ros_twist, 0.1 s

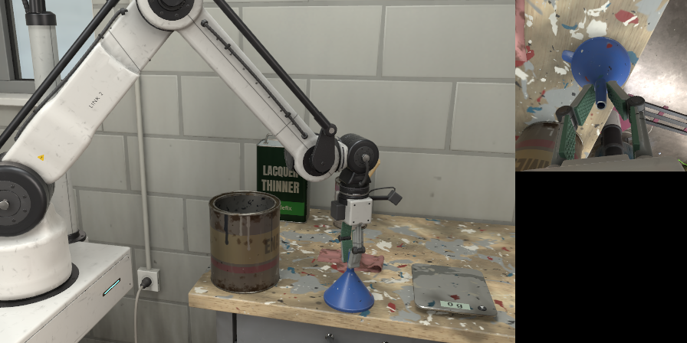R 620 322 999, 0 0 -100, 50 -87 0, 17. Base. Camera 669 -726 1501, -24 93 -27, 97 25 0

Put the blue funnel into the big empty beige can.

twist: {linear: {x: 0.000, y: 0.000, z: 0.120}, angular: {x: 0.00, y: 0.00, z: 0.00}}
gripper: {position: 0.000}
cmd_vel: {linear: {x: 0.000, y: 0.000}, angular: {z: 0.00}}
